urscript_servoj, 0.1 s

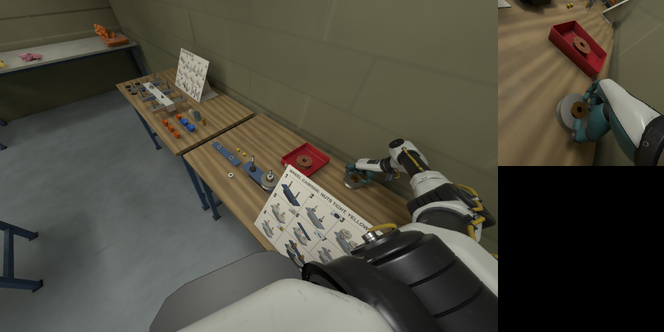R joints 5 65 46 104 -62 -75, 311 -677 33, 0 0 -100, 93 36 0, 28, tips 16 17 107, 16 77 107, 6 44 74, -10 40 66, -21 40 59. Torso joints 443. Base. Head -22 50. Camera 62 -36 692, 60 -24 -77, -37 -93 0
servoj([0.0838, 1.1340, 0.8112, 1.8201, -1.0809, -1.3026])
rq_move(181)
set_thumb([0.016, 0.017, 0.107])
set_index([0.016, 0.077, 0.107])
set_middle([0.006, 0.044, 0.074])
set_ring([-0.010, 0.040, 0.066])
set_little([-0.021, 0.040, 0.059])
set_torso([0.443])
set_base([0.000, 0.000, 0.0000])
set_head([-0.3841, 0.8719])

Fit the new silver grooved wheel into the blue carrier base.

servoj([0.0245, 1.1757, 0.8677, 1.8735, -1.0605, -1.2702])
set_index([0.016, 0.077, 0.108])
set_middle([0.006, 0.044, 0.073])
set_ring([-0.010, 0.040, 0.065])
